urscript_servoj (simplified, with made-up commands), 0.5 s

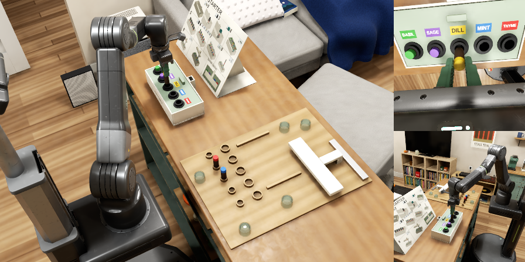R joints -59 50 65 0 65 60, 425 484 161, 0 0 -100, -1 -100 0, 18. Torso joints 506. Base. Camera 7 -916 1432, 23 62 -75, 90 -43 -8
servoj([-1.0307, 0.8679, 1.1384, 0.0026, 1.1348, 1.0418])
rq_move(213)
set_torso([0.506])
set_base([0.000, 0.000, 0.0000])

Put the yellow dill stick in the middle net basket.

servoj([-1.0308, 0.8845, 1.1490, 0.0026, 1.1085, 1.0418])
rq_move(255)
set_base([0.000, 0.000, 0.0001])
